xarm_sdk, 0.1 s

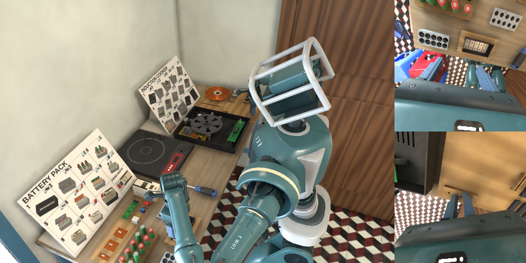R 301 -577 833, 0 0 -100, 51 -86 0, 15. L 312 312 970, 0 -1 -100, 1 -100 1, 80. Base. Camera -23 805 1856, 34 -69 -64, -91 -41 -4
right.set_servo_cartesian([301.1, -577.3, 833.3, 180.0, -0.1, 30.5])
right.set_gripper_position(113)
left.set_servo_cartesian([312.2, 312.4, 970.0, 179.6, 0.0, 0.4])
left.set_gripper_position(618)
base.move(0.0, 0.0, 0.0)

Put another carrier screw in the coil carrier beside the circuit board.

right.set_servo_cartesian([301.0, -577.3, 829.9, 179.9, -0.1, 30.5])
